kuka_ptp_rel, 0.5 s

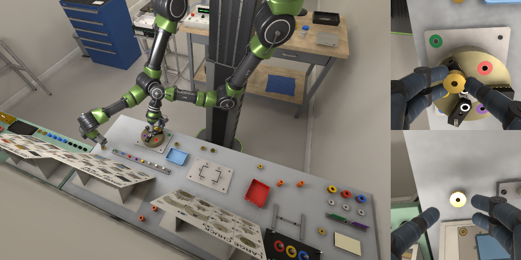R joints 18 26 66 -37 -76 -112, 611 -460 916, 0 0 -100, -14 99 0, 36, tips 0 -27 145, 12 26 146, -12 26 146. L joints -60 14 90 -34 -83 -122, 386 -190 954, 0 0 -100, 100 0 0, 16, tips 0 17 144, 12 -17 146, -12 -15 146. Torso joints 741. Base. Camera 798 337 1808, -48 -32 -81, -50 86 -4

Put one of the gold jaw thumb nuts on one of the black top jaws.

L: PTP_REL {A1 -0.15, A2 -0.33, A3 -0.01, A4 -0.07, A5 0.20, A6 0.32}
L: GRIP(1.4)
